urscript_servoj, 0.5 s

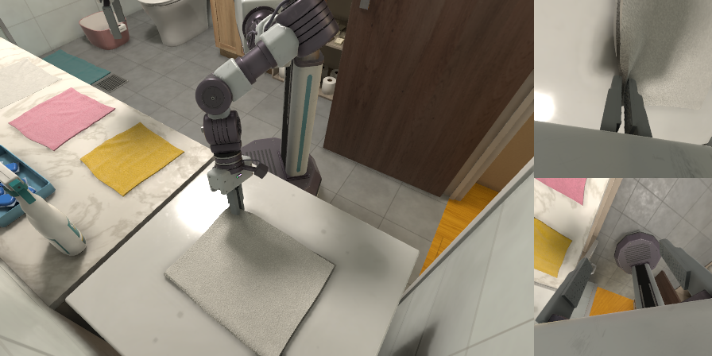R joints 150 -14 -147 72 -22 74 -165, 517 47 1077, 0 0 -100, 0 -100 0, 104. L joints 14 124 -42 111 -62 -1 56, 233 677 871, -4 40 -91, 71 66 26, 7. Torso joints 574. Camera 245 1117 1540, -12 -62 -77, -98 18 0
servoj([2.6106, -0.2475, -2.5571, 1.2610, -0.3808, 1.2882, -2.8872]) # right
rq_move(0) # right
servoj([0.2389, 2.1695, -0.7319, 1.9420, -1.0746, -0.0147, 0.9738]) # left
rq_move(238) # left
set_torso([0.574])

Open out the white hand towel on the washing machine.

servoj([0.2342, 2.1681, -0.7249, 1.9412, -1.0776, -0.0137, 0.9760]) # left
rq_move(244) # left
